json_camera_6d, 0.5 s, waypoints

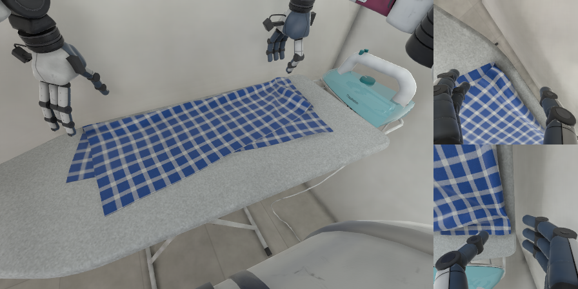R 210 -264 636, -3 60 80, -38 -75 55, 54, tips 0 -37 145, 23 35 147, 0 35 146, -23 35 147. L -319 -97 490, -3 60 80, 30 -76 58, 116, tips 0 67 148, 23 -79 144, 0 -66 149, -23 -80 144. Camera 1262, 0 -66 -75
{"right": {"position": [0.210, -0.264, 0.636], "rotation": [-0.923, 0.289, -0.253, -0.383, -0.746, 0.545], "gripper": 0.054, "thumb": [0.000, -0.037, 0.145], "index": [0.023, 0.035, 0.147], "middle": [0.000, 0.035, 0.146], "ring": [-0.023, 0.035, 0.147]}, "left": {"position": [-0.319, -0.097, 0.490], "rotation": [-0.954, -0.253, 0.160, 0.298, -0.756, 0.583], "gripper": 0.116, "thumb": [0.000, 0.067, 0.148], "index": [0.023, -0.079, 0.144], "middle": [0.000, -0.066, 0.149], "ring": [-0.023, -0.080, 0.144]}}

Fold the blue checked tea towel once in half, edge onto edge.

{"right": {"position": [0.211, -0.262, 0.633], "rotation": [-0.920, 0.293, -0.261, -0.391, -0.739, 0.549], "gripper": 0.054, "thumb": [0.000, -0.036, 0.145], "index": [0.023, 0.035, 0.146], "middle": [0.000, 0.036, 0.147], "ring": [-0.023, 0.035, 0.147]}, "left": {"position": [-0.315, -0.093, 0.484], "rotation": [-0.925, -0.313, 0.217, 0.380, -0.729, 0.570], "gripper": 0.117, "thumb": [0.000, 0.065, 0.145], "index": [0.023, -0.063, 0.147], "middle": [0.000, -0.063, 0.147], "ring": [-0.023, -0.064, 0.147]}}
